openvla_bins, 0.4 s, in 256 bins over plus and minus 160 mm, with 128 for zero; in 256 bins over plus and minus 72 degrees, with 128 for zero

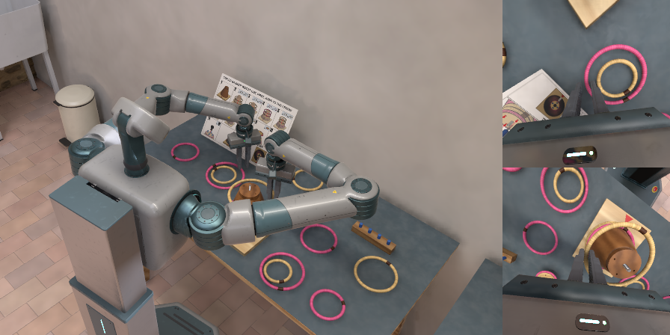R 77 115 1744, -4 75 66, -94 -24 23, 11. L -34 -11 2056, -4 74 67, -95 19 -27, 21. Base. Camera 1410, 4 -74 -67

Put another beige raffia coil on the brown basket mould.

127 154 153 128 128 128 0 128 128 128 128 128 128 43 128 128 128
